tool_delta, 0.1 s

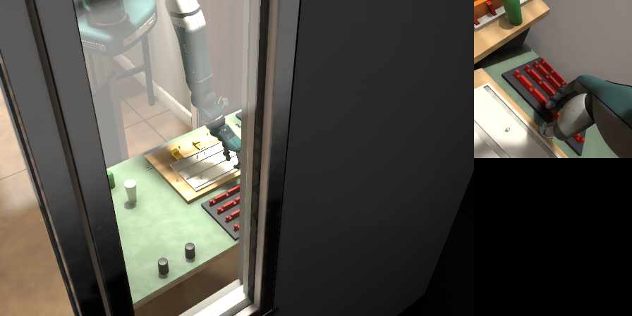R 0 1187 1343, 1 100 6, 71 4 -70, 27, tips 15 25 125, 24 68 125, 6 67 125. Base. Camera 1257, 1 66 75, 100 -1 0

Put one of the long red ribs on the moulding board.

R486556496498502506498t500500499i500499500m500499500 B500500500
